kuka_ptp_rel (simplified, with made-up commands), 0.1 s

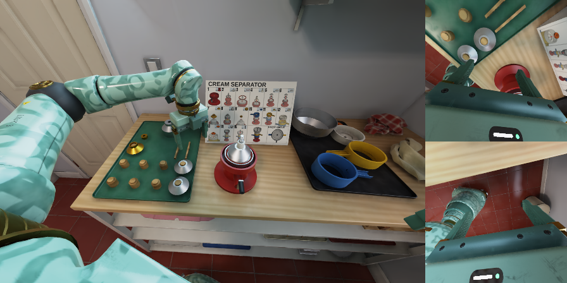R joints 95 71 -72 119 -131 132 -21, 400 -340 216, 0 0 -100, 37 -93 0, 110. L joints 98 51 -86 108 -126 115 78, 467 244 165, 0 0 -100, 86 -50 0, 92. Torso joints 327. Base. Head 23 43. Camera 147 32 508, 67 28 -68, 39 -92 0

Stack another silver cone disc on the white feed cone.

L: PTP_REL {A1 -3.50, A2 2.62, A3 0.40, A4 1.78, A5 -1.52, A6 -2.59, A7 5.57}
